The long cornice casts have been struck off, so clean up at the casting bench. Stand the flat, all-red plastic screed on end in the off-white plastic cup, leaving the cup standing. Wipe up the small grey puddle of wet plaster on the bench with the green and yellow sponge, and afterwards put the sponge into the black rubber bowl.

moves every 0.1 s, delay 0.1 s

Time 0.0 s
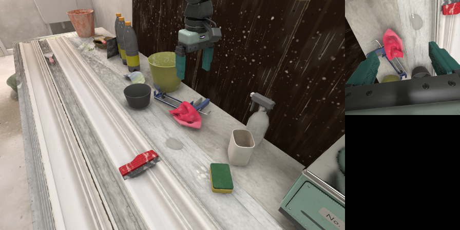C538 R519567392500600500418500443094e577473349

hold
R499501499500499500500
R498503498500498501496
R496506497500496502500
R493510495501493503494
R490515492501489504500
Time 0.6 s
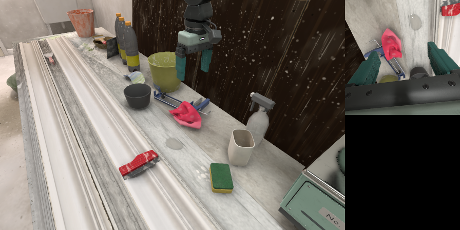C538 R518568392499600500419499441090e577473349

R488519490501486505500
R486523487501484506500
R484526485502484507495
R484527484502483507500
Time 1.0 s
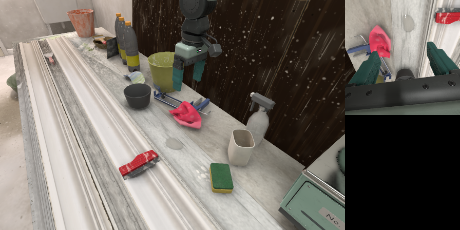C538 R514575388493600501430496428088e576474350

R484528484501482507500
R483528485501482507500
R483527485501483507496
R484525486501483507500
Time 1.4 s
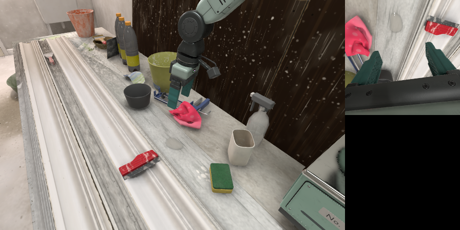C538 R506588381482598499455491411083e573478354

R485525486502482507500
R485523487502483507500
R485523487501483507496
R486522487501483507500
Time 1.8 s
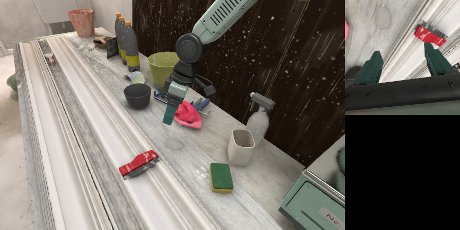C538 R499599375473596496480490403079e570484360

R486522488501482507500
R487520488501482507500
R487519489502482507495
R487517490502483507500
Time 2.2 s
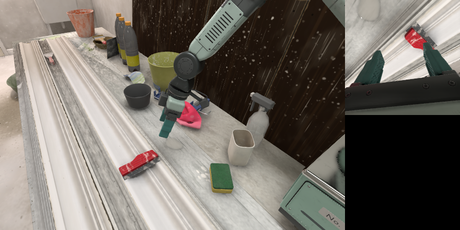C538 R493608369465593489507491401075e568493369

R488518491501483507500
R491517492501484506500
R491515492501483506496
R492513493501485506500
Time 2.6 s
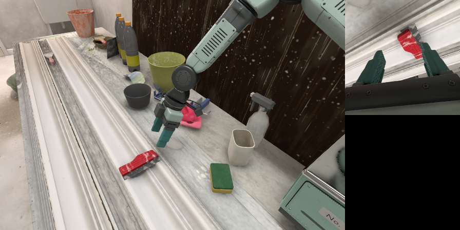C538 R488616365460590482532495405070e567503376

R495511494501488505500
R496508496501491504500
R497507497500493503496
R498505499500496502500
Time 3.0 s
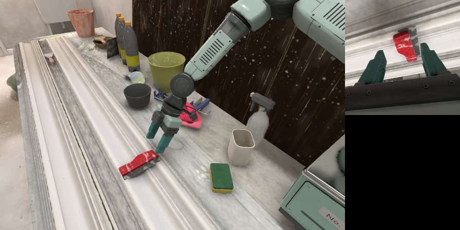C538 R486620363458587475550499413066e567511382

R499503499
hold
hold
R500501500
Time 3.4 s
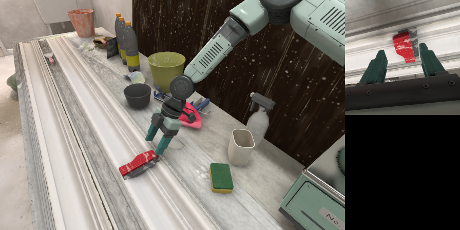C538 R485622362457586474553500415062e568513384

R499502500
R498504499
R496507498
R495510497500500500497
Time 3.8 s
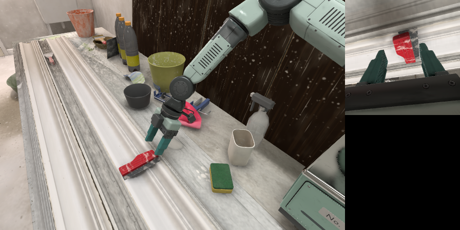C538 R485623362457587474553500415062e567514384

R495511497
R494511497
R494510497
R496510497
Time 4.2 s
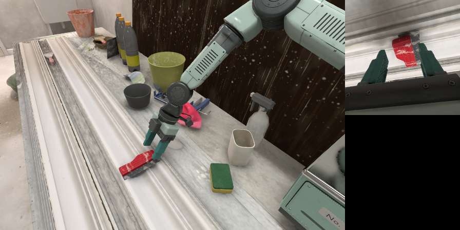C538 R482627361457586474553500415059e564518383

R497508498
R497506498
hold
hold
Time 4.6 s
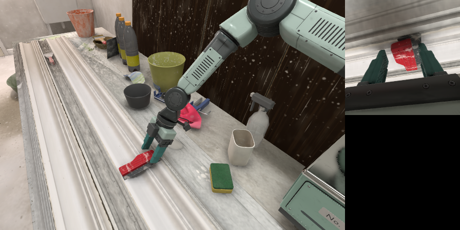C538 R481631360457587474553500415059e562521382

R500500500500500500460
R500500500500500500460
R500500500500500500460
R500500500500500500460
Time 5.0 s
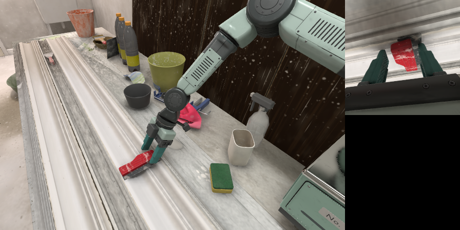C538 R481631360457587474553500415051e562521382

R500500500500500500460
hold
hold
hold
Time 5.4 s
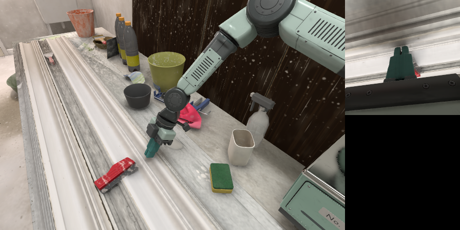C538 R481631360457587474553500415000e562521382

hold
hold
R500499500500499500536
R500498500500498500540
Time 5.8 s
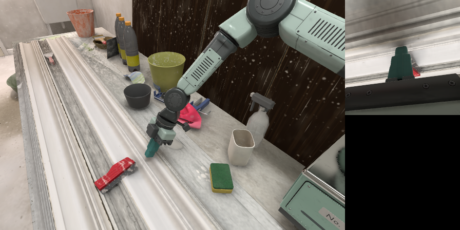C538 R481631360457587474553500415000e562521382

R499497500500497500540
R498495500500496500540
R496493500500496500540
R494492499500496500540
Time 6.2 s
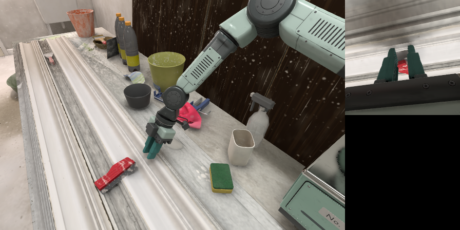C538 R480629360459587472556500417029e562521383

R493493498500495500536
R492493497500495500500
R491495496500495500500
R489497495500495500500
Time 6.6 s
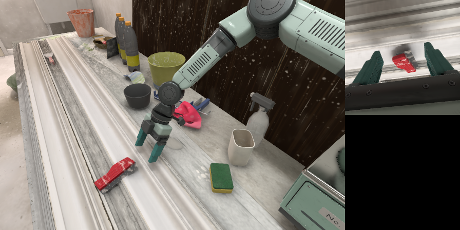C538 R477626359461587469562500421080e562522383

R489499495500495500500
R488500494500495500500
R488502494500496500500
R488504493500497500500
